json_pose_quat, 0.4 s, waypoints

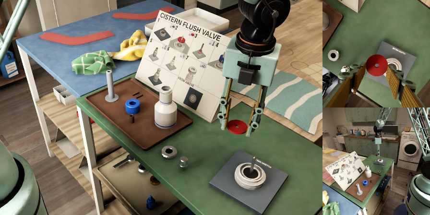R 588 -373 187, 0 2 -100, 32 -95 -2, 56. Camera -86 -675 793, 60 52 -61, 66 -76 0
{"arm": {"position": [0.588, -0.373, 0.187], "rotation": [0.011, -0.986, -0.164, -0.002], "gripper": 0.056}}

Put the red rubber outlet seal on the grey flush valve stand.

{"arm": {"position": [0.575, -0.445, 0.144], "rotation": [-0.001, -0.991, -0.131, 0.002], "gripper": 0.046}}
